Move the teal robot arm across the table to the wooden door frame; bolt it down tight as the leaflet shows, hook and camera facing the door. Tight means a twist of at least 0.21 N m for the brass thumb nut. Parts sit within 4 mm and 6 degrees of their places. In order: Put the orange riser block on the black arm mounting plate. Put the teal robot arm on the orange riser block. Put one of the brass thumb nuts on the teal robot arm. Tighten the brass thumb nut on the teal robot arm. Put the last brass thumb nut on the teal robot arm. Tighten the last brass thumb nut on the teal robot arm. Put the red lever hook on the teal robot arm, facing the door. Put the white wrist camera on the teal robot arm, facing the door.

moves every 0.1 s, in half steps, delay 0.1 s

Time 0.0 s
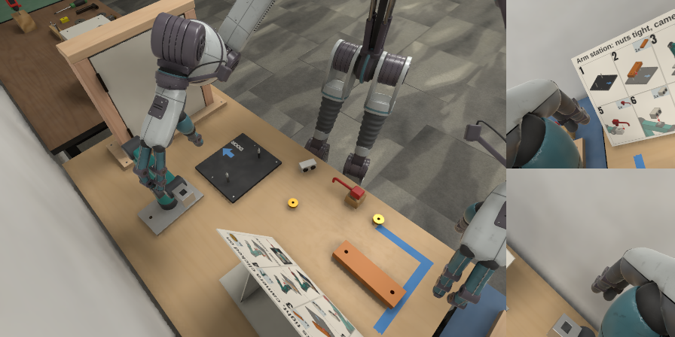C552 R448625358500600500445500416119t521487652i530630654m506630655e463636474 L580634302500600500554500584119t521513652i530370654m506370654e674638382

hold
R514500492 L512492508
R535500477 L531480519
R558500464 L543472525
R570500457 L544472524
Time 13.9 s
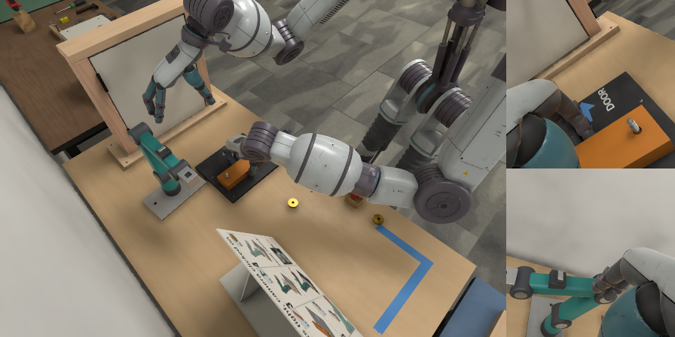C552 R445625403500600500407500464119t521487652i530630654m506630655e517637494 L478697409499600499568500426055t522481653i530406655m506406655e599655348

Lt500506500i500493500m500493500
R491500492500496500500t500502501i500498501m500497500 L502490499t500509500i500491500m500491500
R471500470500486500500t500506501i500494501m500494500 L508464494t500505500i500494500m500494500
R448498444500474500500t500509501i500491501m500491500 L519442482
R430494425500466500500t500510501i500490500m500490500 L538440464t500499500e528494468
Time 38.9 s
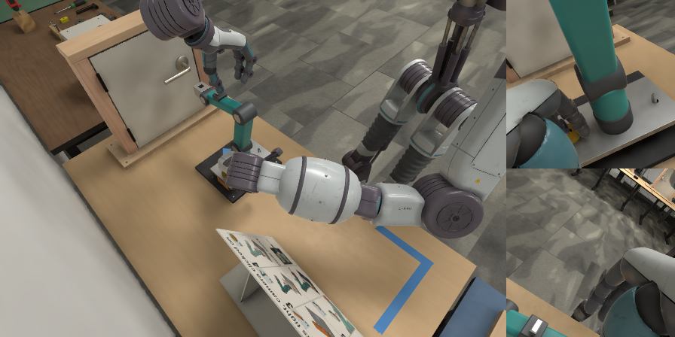C552 R477612412500600500573500568046t521525653i529591655m506591655e478536495 L478688388515598514567501425051t521491653i524393655m509446593e593646335

L468502466
L463504483i497498500
L463500504i498497500
L468498521i498495500
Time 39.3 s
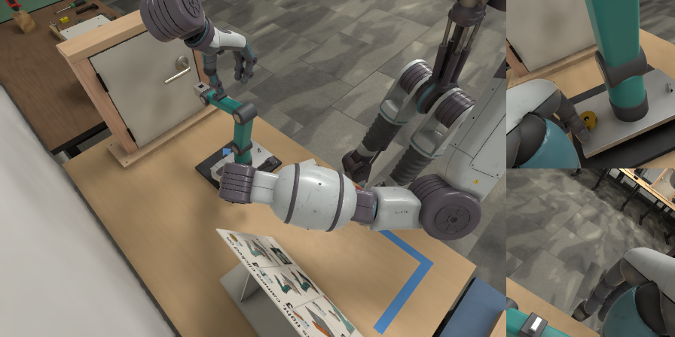C552 R477612411500600500573500568046t521525653i529591655m506591655e478536494 L473688382515598515567501426049t521491653i520398655m509446593e590644334

L481498531i500495500
L491498537i500492500
L505500542i500491499
L519500546i500490499
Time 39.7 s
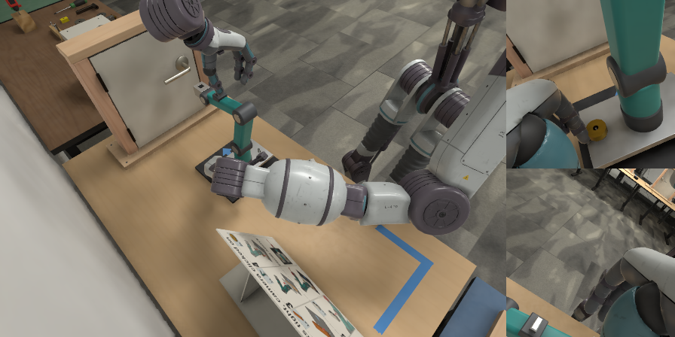C552 R477612411500600500573500568046t521525653i529591655m506591655e478535494 L468688385515598514569500428049t521491653i520397655m509446593e586643337

L534500537i501497500
L535496515i502503501
L535498495i502505501
L529502482i502506500
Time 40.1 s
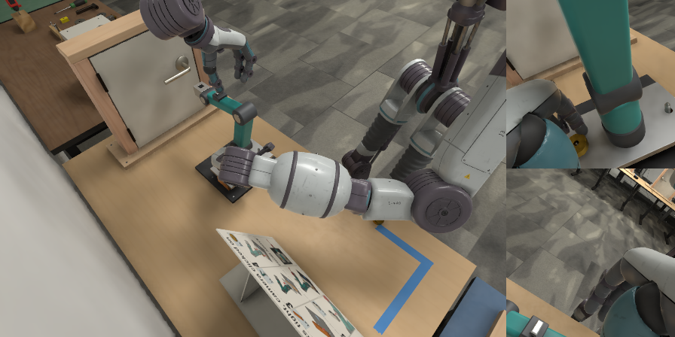C552 R477612412500600500573500568046t521525653i529591655m506592655e478536495 L474687392515598514568500427054t521491653i521387654m509446593e589646338

L520502471i501507500
L510502464i500508500
L497500461i498508501
L484500461i498506501
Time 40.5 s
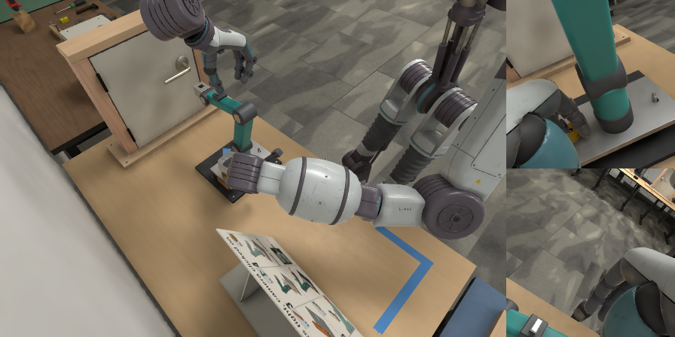C552 R477612411500600500573500568046t521525653i529591655m506591655e478536495 L478688387515598514567501425052t521491653i526393654m509446593e593646335

L471500470i497502500
L463500486i496499499
L464500506i498497499
L468498521i498494500
